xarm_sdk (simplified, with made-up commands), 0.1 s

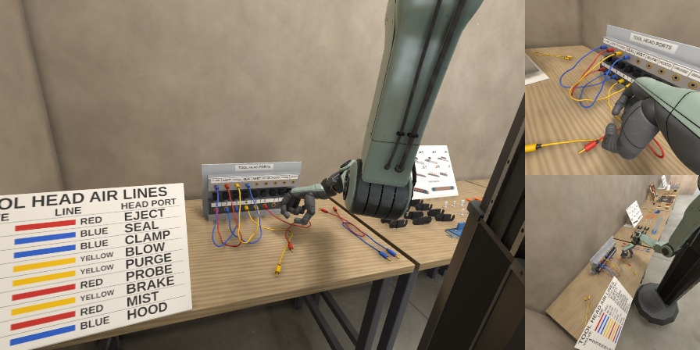R 319 -317 79, 18 41 -90, 95 -31 5, 9, tips 22 36 129, 24 77 131, 8 52 89, -13 48 80. Base. Camera 104 386 491, 41 -85 -32, -89 -45 6
arm.set_servo_cartesian([319.3, -316.6, 78.7, 176.6, -26.2, 73.3])
arm.set_gripper_position(67)
arm.move_thumb(21.8, 36.0, 129.1)
arm.move_index(23.5, 76.6, 130.7)
arm.move_middle(8.3, 52.0, 89.4)
arm.move_ring(-13.3, 48.1, 79.7)
base.move(0.0, 0.0, 0.0)

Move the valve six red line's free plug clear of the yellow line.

arm.set_servo_cartesian([311.8, -308.4, 69.1, 172.3, -21.8, 88.1])
arm.set_gripper_position(71)
arm.move_index(23.1, 77.1, 130.7)
arm.move_middle(8.2, 52.0, 89.6)
arm.move_ring(-13.3, 48.0, 79.1)
